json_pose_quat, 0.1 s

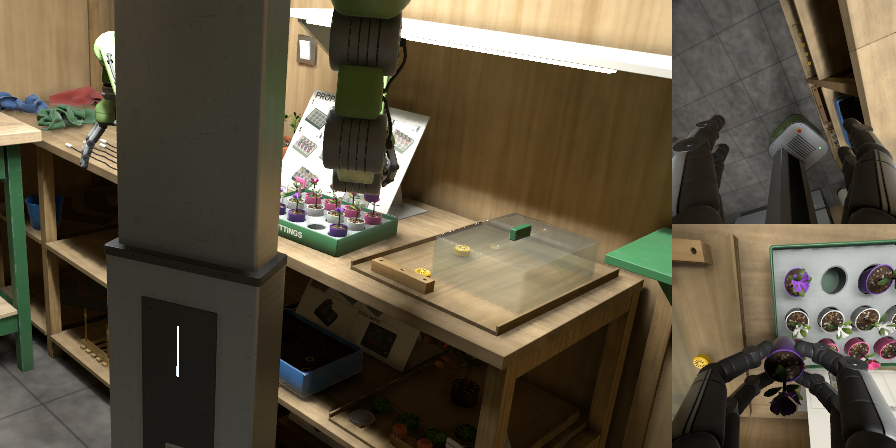R 483 -124 989, 11 -5 -99, 36 93 -1, 22, tips 19 -19 145, 18 19 145, -18 17 145, -18 -17 145. L 333 461 981, 0 0 -100, 64 -77 0, 126, tips 18 74 147, 18 -74 147, -18 -74 147, -18 74 147. Base. Camera -1144 -560 1473, 90 29 -33, 33 -94 8
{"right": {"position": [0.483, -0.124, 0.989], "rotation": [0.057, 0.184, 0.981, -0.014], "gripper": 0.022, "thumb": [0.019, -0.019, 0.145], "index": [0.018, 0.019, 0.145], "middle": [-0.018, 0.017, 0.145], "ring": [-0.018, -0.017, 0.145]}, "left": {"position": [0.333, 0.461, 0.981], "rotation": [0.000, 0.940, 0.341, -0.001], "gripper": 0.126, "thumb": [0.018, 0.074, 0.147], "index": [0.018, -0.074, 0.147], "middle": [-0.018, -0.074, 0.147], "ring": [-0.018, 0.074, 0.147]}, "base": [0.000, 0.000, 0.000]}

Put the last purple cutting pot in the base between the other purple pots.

{"right": {"position": [0.466, -0.081, 0.987], "rotation": [0.052, 0.180, 0.982, -0.010], "gripper": 0.007, "thumb": [0.018, -0.013, 0.144], "index": [0.019, 0.010, 0.143], "middle": [-0.017, 0.013, 0.144], "ring": [-0.017, -0.011, 0.144]}}
